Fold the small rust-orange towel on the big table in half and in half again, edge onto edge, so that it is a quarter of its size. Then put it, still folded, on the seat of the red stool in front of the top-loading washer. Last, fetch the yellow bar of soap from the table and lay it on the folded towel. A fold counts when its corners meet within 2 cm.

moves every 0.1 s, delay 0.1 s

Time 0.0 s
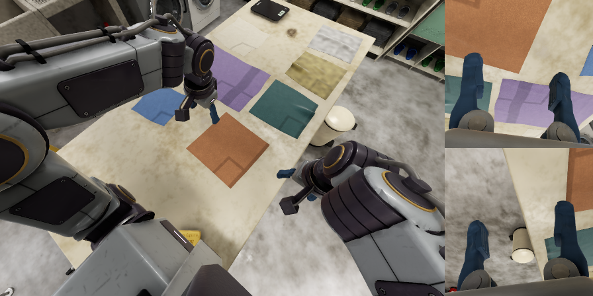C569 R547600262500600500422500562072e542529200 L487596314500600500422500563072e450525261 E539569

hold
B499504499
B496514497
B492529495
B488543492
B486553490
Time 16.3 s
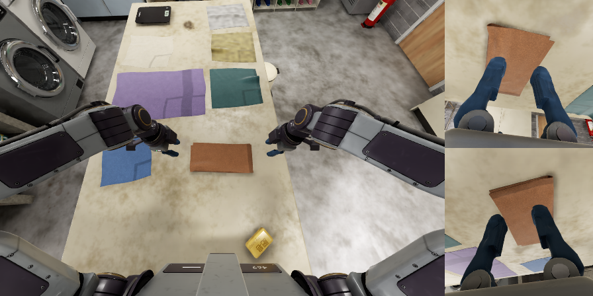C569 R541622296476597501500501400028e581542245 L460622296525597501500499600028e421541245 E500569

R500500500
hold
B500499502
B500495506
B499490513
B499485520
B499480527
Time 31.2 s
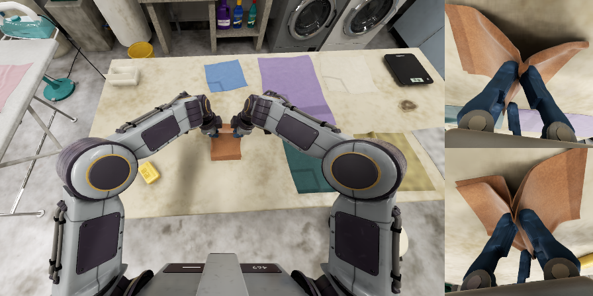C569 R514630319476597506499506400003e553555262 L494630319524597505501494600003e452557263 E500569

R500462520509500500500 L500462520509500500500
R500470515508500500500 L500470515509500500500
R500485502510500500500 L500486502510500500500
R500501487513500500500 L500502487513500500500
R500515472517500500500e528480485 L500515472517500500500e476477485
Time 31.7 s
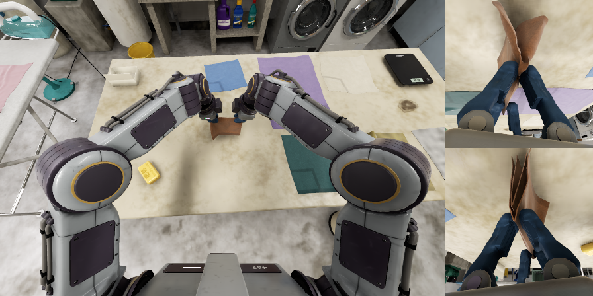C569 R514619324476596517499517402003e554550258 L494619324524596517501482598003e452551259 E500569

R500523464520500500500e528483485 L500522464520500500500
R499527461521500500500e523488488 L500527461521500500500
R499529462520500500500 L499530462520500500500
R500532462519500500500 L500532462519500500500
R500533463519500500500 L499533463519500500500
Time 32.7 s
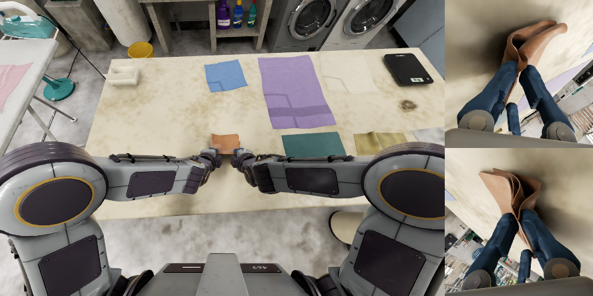C569 R514642296477575562498564423002e554549258 L494643296524575562500437577003e455548256 E500569

R499517482508499500500 L501517482508501500500e522519508
R499510489 L501510489505500500500e512515507
Le504509505
R500502499
L500501500
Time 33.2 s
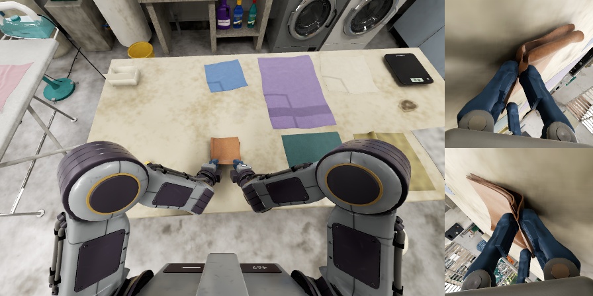C569 R514648290476569569499570429002e547553260 L494648290524569568500430571003e461553258 E500569

hold
R500500500
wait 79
R500500497502501500500 L499500497502500500500
R500501493504500499500 L499501493504500500500e507506502
R500501490505500499500e480509502 L499501490505500500500e511510503
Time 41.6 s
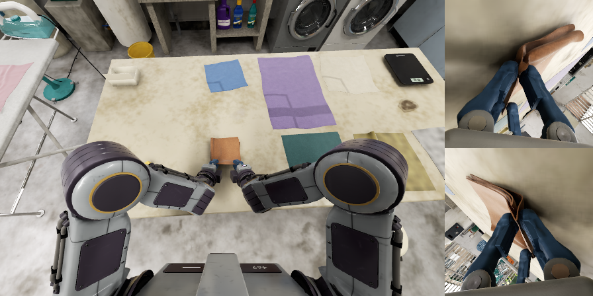C569 R514648290477568569499571430003e545553260 L494648290524568569500429570003e462553258 E500569

R500501489506500500500e480512503 L500501489506500500500e513513503
R500501490505500500500e480515503 L500500490506500500500e515513502
R500501491505500500500e480515502 L501501491505501500500e515513502
Re485511501 Le511510501
R499500497 L500500497502500500500
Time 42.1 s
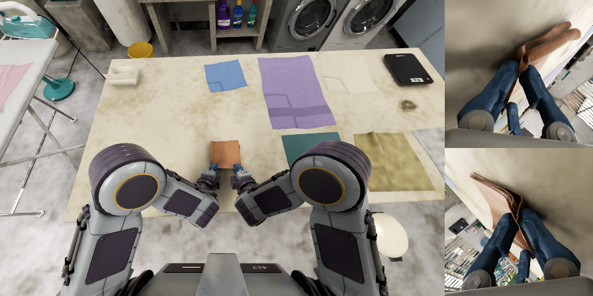C569 R514648285477563574499576435003e537558261 L494648286525563573501424565003e467558260 E500569

hold
R500500500
hold
hold
hold
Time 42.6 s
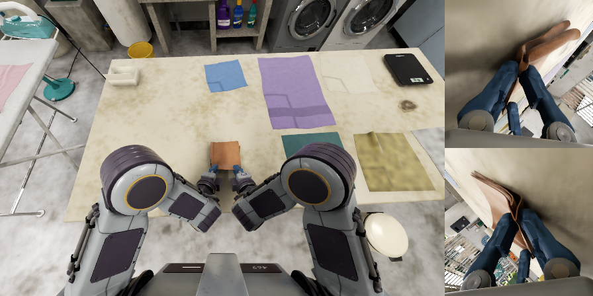C569 R513648285477562575499577436002e536559261 L494648285525562574501423564003e468559259 E500569

R501492502498500500500 L500492502498500500500e482494503
R501483504496500500500 L500483504496500500500e468484502
R501471507494500500500 L500472507494500500500
R500464508492500500500 L500464509492500500500
R499458507491499500500 L499458508491500500500
R497455506491499500500 L498455506491500500500
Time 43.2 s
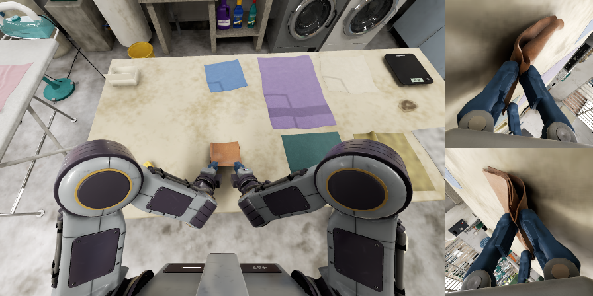C569 R514639287477567570499572431003e552547256 L494639287524567570500428569003e452549258 E500569

R495453502492499501500 L497453502492500499500
R494453499493499501500e533475471 L495453499493500499500
R494456496494499500500e527479473 L494456496494500500500
R494460496495499500500 L494460495495500500500e466486479
R494465496496499500500 L495465495496500500500e472491483
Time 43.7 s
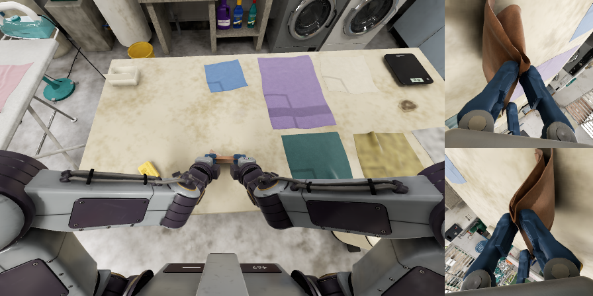C569 R512621287476574563500564424002e565536245 L492621288524574563500435576003e437538247 E500569

R495471496 L495471496497500500500
R497481498498500500500 L497481498498500500500
hold
R500497500
hold
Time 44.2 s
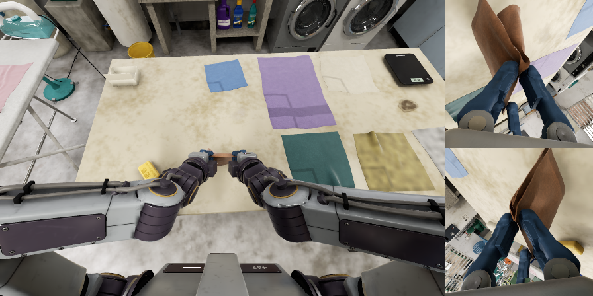C569 R510612286476576560500562421002e568534240 L491612286525576560500438579003e431536244 E500569

hold
hold
hold
hold
B499501498
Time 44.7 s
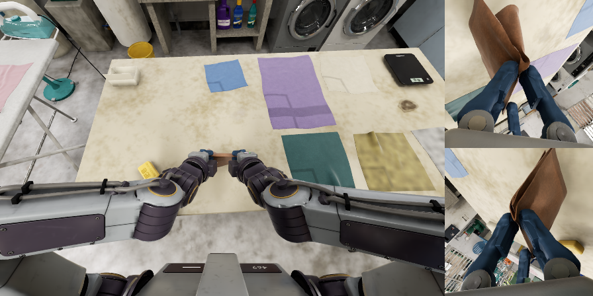C569 R510612286476576560500562421002e568534240 L491612286525576560500438579003e431536244 E500569

B496505492
B491512482
B486520471
B481527460
B476534450
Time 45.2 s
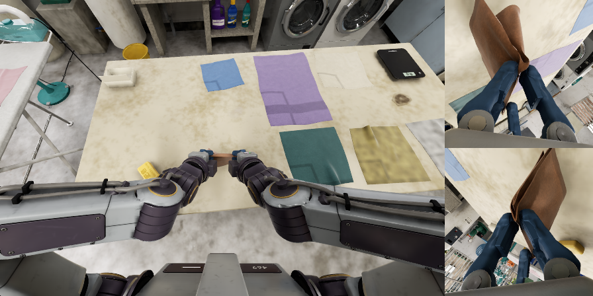C569 R510612286476576560500562421002e567534238 L491612286524576560500438579003e430536244 E500569

B472540440
B469545433
B466549427
B464553422
B463555419
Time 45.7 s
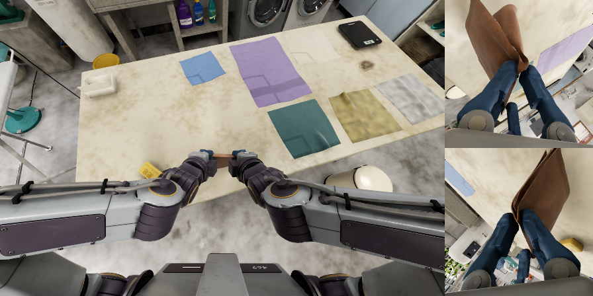C569 R510612286476576560500562421002e566534236 L491612286524576560500438579003e429536244 E500569

B463557417
B463557417
B463556418
B464553421
B466550425
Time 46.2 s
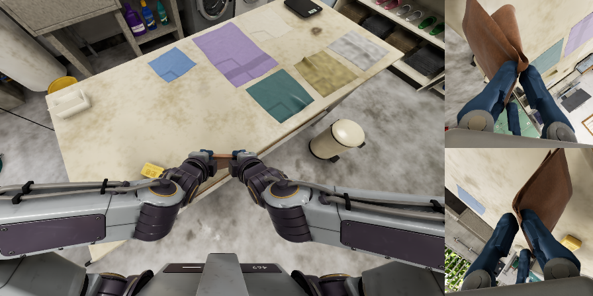C569 R510612286476576560500562421002e567534236 L491612286524576560500438579003e430536244 E500569

B469546431
B472542439
B475536447
B479529456
B484522466
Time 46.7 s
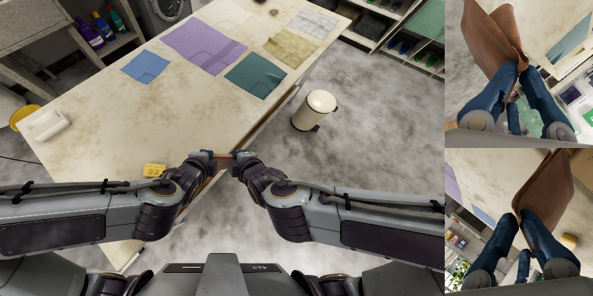C569 R510612286476576560500562421002e568533240 L491612286524576560500438579003e431536244 E500569

B490514478
B495507489
B496502494
B490500489
B481500478
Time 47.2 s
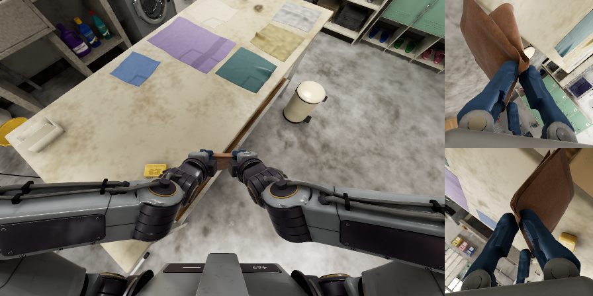C569 R510612286476576560500562421002e568534239 L491612286525576560500438579003e431536243 E500569

B471502466
B463503455
B455504446
B448505437
B442506430
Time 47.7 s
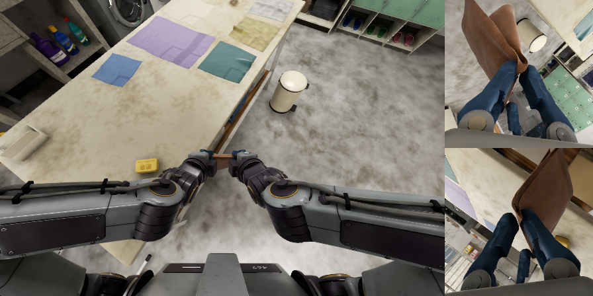C569 R510612286476576560500562421002e569534235 L491612286525576560500438579003e432536242 E500569

B438506425
B435507421
B432507418
B431508417
B432508417
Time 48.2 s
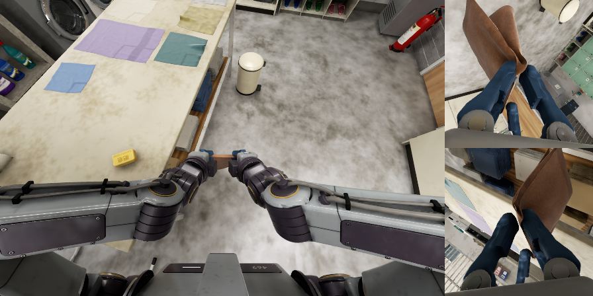C569 R510612286476576560500562421002e569534234 L491612286524576560500438579003e432536242 E500569

B434507419
B436506423
B440506428
B446506434
B453505441
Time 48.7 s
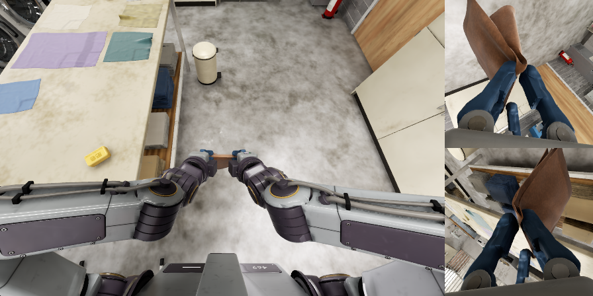C569 R511612286476576560500562421002e569533236 L491612286524576560500438579003e432536243 E500569

B460503451
B467502461
B476501471
B485501482
L499499502 B494500492
